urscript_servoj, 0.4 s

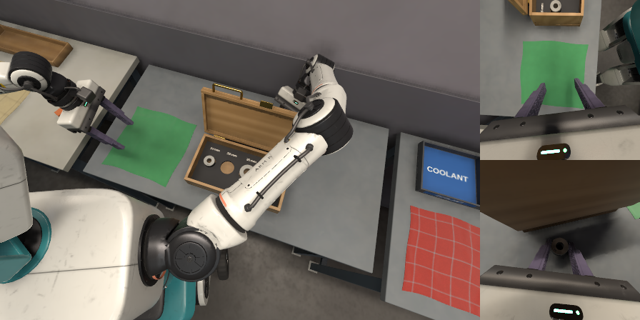R joints -66 127 21 57 -28 94 26, 383 -460 26, -41 45 -80, 74 68 1, 44. L joints 105 28 -96 107 -70 74 -26, 391 16 120, -5 -25 -97, -98 22 0, 74. Torso joints 329. Base. Camera 40 -325 725, 36 -1 -93, -8 -100 -1
servoj([-1.1510, 2.2168, 0.3703, 0.9950, -0.4899, 1.6398, 0.4618]) # right
rq_move(167) # right
servoj([1.8403, 0.4905, -1.6685, 1.8649, -1.2239, 1.2958, -0.4531]) # left
rq_move(107) # left
set_torso([0.329])
set_base([0.000, 0.000, 0.0000])

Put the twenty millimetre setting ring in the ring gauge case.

servoj([-1.1124, 2.2150, 0.3585, 0.9295, -0.4906, 1.7250, 0.4498]) # right
rq_move(190) # right
servoj([1.8400, 0.4884, -1.6688, 1.8630, -1.2239, 1.2961, -0.4530]) # left
rq_move(171) # left
set_base([0.000, 0.000, -0.0003])
